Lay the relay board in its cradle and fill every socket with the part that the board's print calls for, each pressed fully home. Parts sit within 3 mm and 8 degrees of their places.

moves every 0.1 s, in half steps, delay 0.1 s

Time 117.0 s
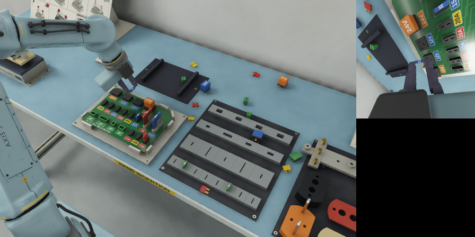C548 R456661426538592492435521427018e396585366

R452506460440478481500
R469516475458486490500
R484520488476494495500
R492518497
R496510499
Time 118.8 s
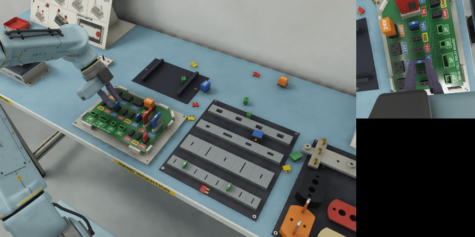C548 R448667420549581468446500416018e388594370

R500506500
R502506501
R502508501
R502510501
R502514501
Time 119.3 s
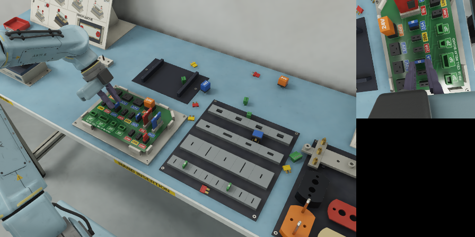C548 R448668420549581468446500416018e388594371

R500514500
R500514500
hold
R500500500500500500500
hold
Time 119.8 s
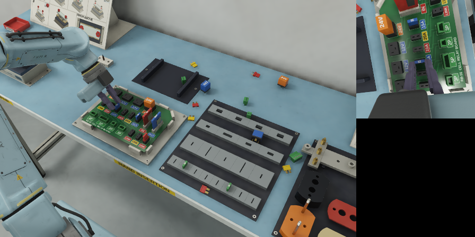C548 R448669420549581468445500416018e388595371

hold
hold
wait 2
R502500501500500500515
R502500501502500501506
hold
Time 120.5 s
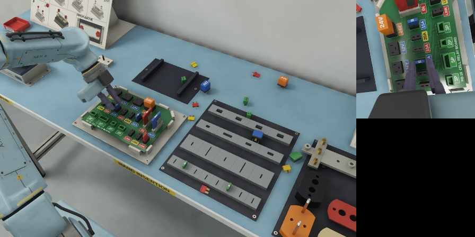C548 R449669420549581468445500416024e388595371

R500500500500500500500
hold
R502490501
R502476501
R504448501500502500500
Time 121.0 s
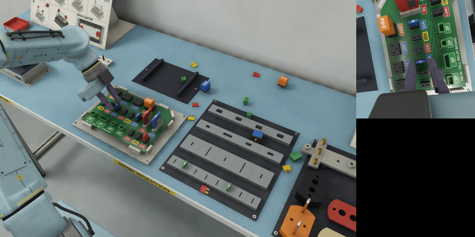C548 R449667420549581468446500416024e388593370

R511424495502506501508
R535420489508514503500
R561436480512524504500
R593464471515536506500
R614490461517546507500
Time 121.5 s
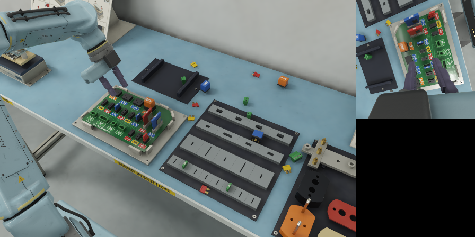C548 R461650416541585467432504427032e399584367

R629502458517552507500
R630504460515552506500
R630504463513554507500
R632504464510554507500
R626502465508554506500
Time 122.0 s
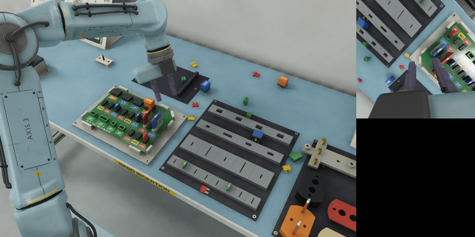C548 R500651405515592464403505475032e424585378

R623498466505554506500
R628496466503554507500
R628494466499554504500
R627500464496554505500
R624510461494552505500
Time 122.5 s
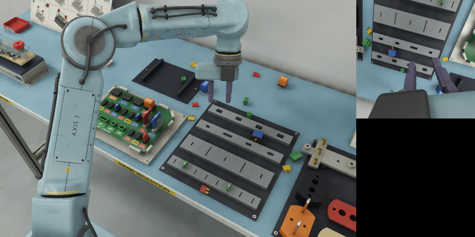C548 R531650397492592462402501522032e460596385

R611526466492546504500
R589542476493536503500
R561554484496524502500
R530554489497512500500
R510542497
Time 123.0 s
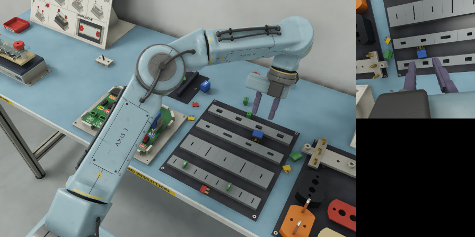C548 R552661390478590462413500550032e486612384

R504524501
R502510501
hold
hold
hold
hold
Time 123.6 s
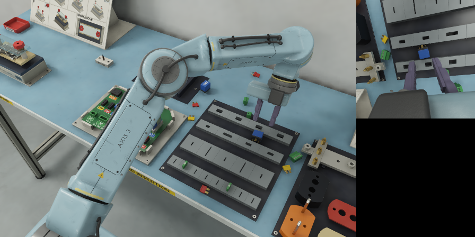C548 R552664391478590462413500550032e486613385

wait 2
R500496500
R500492500501500498500
R501488498508500496500
R501488496519500491500
R499496494533498485500
R496508495546498477500e442452502
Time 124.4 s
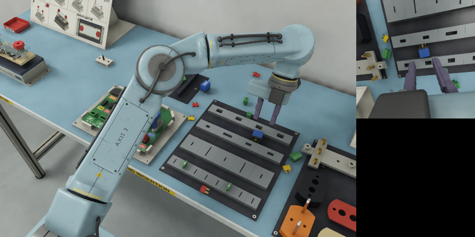C548 R553662390483594471413500549032e481607384

R496512495554498473500
R496512492558498470500
R495510489559498469500
R497508490557496469500
R496506492555496471500
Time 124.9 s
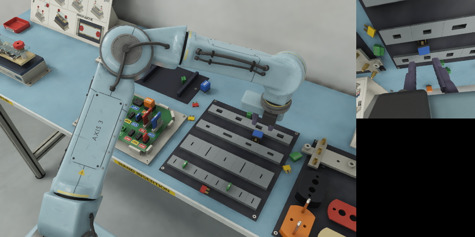C548 R551665388508597522411497546032e468591378

R495504494553498471500
R494502491553500471500
R494502491553498471500e526458437
R494504491550498472500
R496508492538500478500
